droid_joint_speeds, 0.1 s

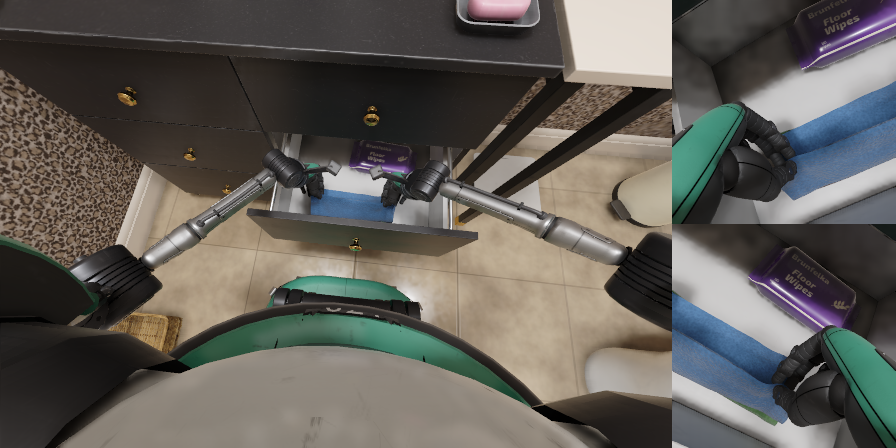R joints 46 37 -77 89 32 -50 68, 427 -88 495, -35 20 -92, 94 0 -35, 0, tips 15 44 122, 21 58 126, 4 57 124, -13 52 122, -27 55 109. L joints 23 27 -43 88 22 -58 45, 435 101 493, -33 -20 -92, -94 -1 33, 0, tips 16 -44 122, 20 -61 126, 5 -57 125, -12 -52 122, -28 -54 109. Torso joints 158. Base. Head 6 60. Camera 161 7 1166, 28 5 -96, 10 -99 -3

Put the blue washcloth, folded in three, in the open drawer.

[0.07, -0.14, 0.01, -0.31, 0.19, 0.08, -0.21, 1.00, 0.000, 0.000, 0.000, 0.000, 0.000, 0.000, 0.000, 0.000, 0.000, 0.000, 0.000, 0.000, 0.000, 0.000, 0.000, 0.16, -0.12, -0.01, -0.32, 0.12, 0.06, -0.14, 1.00, 0.000, 0.000, 0.000, 0.000, 0.000, 0.000, 0.000, 0.000, 0.000, 0.000, 0.000, 0.000, 0.000, 0.000, 0.000, 0.000, 0.000, 0.000, 0.00, 0.00, 0.00]
